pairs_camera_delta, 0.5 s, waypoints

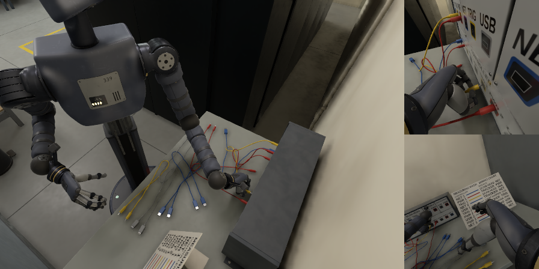R -353 190 785, 85 16 49, 31 60 -74, 96, tips 15 -12 123, 21 106 124, 4 106 125, -13 107 122, -28 104 102. L 202 261 1002, 39 76 51, -54 64 -55, 1, tips 18 -35 106, 19 -56 108, 6 -46 62, -10 -43 56, -23 -42 51. Base. Camera 979, 3 -64 -77

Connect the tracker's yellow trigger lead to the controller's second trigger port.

R: position x=+0 y=+0 z=+0 thumb thumb_x=+0 thumb_y=+0 thumb_z=+0 index index_x=+0 index_y=+0 index_z=+0 middle middle_x=+0 middle_y=+0 middle_z=+0 ring ring_x=+0 ring_y=+0 ring_z=+0 little little_x=+0 little_y=+0 little_z=+0 | L: position x=+4 y=+2 z=-2 rotation rx=+0.0 ry=+0.0 rz=-0.1 grip=-1 thumb thumb_x=+1 thumb_y=-18 thumb_z=-10 index index_x=+4 index_y=+17 index_z=-13 middle middle_x=+0 middle_y=+0 middle_z=+0 ring ring_x=+0 ring_y=+0 ring_z=+0 little little_x=+0 little_y=+0 little_z=+0 | base forward=+0 left=+0 turn_left=+0.0
